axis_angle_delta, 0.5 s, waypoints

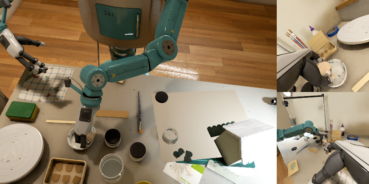R 452 -237 937, -31 67 -68, 93 37 -6, 96, tips 15 -12 123, 21 106 124, 4 106 125. L 686 -48 818, 5 -7 -100, -100 0 -5, 40, tips 15 -17 124, 21 -68 125, 3 -75 125. Camera 926 113 1485, -55 1 -83, -9 99 8

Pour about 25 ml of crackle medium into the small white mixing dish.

right position: 0.0 0.0 0.0; rotation: -0.94 -0.31 -0.17 0.6; thumb: 0.0 0.0 0.0
left position: 0.0 0.2 0.1; rotation: 1.00 0.08 0.01 6.7; gripper: 2.6; thumb: 0.2 -2.9 -0.7; index: 0.0 1.5 -0.4; middle: 0.1 1.2 -0.3
